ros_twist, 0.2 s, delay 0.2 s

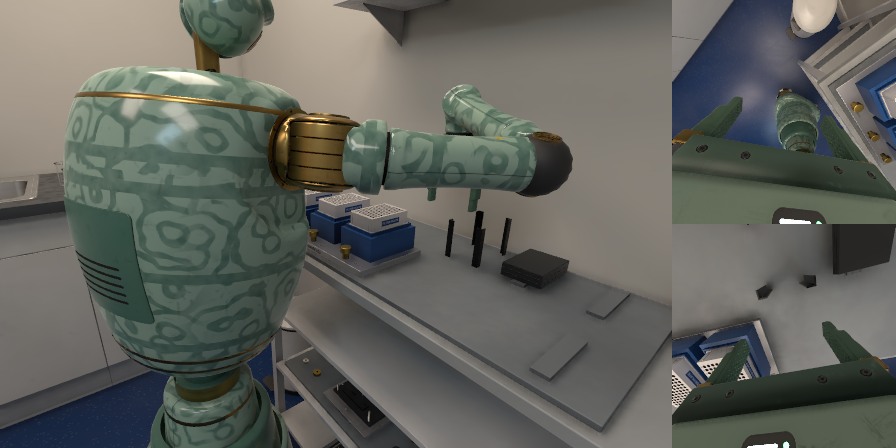R 467 -332 176, 0 0 -100, -35 -94 0, 102. L 380 345 219, 0 0 -100, 29 -96 0, 110. Base. Camera -368 -533 400, 80 50 -33, 53 -85 1

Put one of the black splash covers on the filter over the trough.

right_twist: {linear: {x: 0.059, y: -0.231, z: 0.000}, angular: {x: 0.03, y: 0.01, z: 0.01}}
right_gripper: {position: 0.105}
left_twist: {linear: {x: 0.000, y: 0.000, z: 0.000}, angular: {x: 0.00, y: 0.00, z: 0.00}}
left_gripper: {position: 0.110}
cmd_vel: {linear: {x: 0.000, y: 0.000}, angular: {z: 0.00}}
